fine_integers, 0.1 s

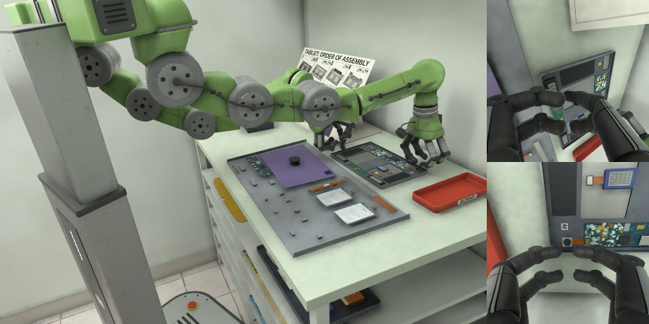R 645 -507 20, 6 -5 -100, 38 93 -3, 13, tips 19 -15 131, 18 14 131, -18 15 131, -18 -14 130. L 585 -278 43, 36 -36 -86, 75 -45 50, 0, tips 0 0 147, 18 -11 108, -18 -11 108, -18 11 109. Base. Camera -306 -848 540, 58 68 -45, 72 -68 -12
64498,-50715,1968,5922,30159,-598,1268,1869,-1476,13084,1842,1393,13067,-1842,1461,13086,-1842,-1419,13047,58533,-27799,4293,23033,12567,2025,0,29,31,14682,1842,-1110,10846,-1842,-1104,10824,-1842,1101,10860,0,0,0

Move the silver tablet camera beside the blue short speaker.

64558,-50745,1825,5900,30150,-609,1293,1868,-1470,13091,1842,1473,13080,-1842,1490,13101,-1842,-1484,13062,58535,-27802,4276,23030,12564,2027,0,35,35,14681,1842,-1150,10844,-1842,-1081,10785,-1842,1112,10882,9,-1,-1
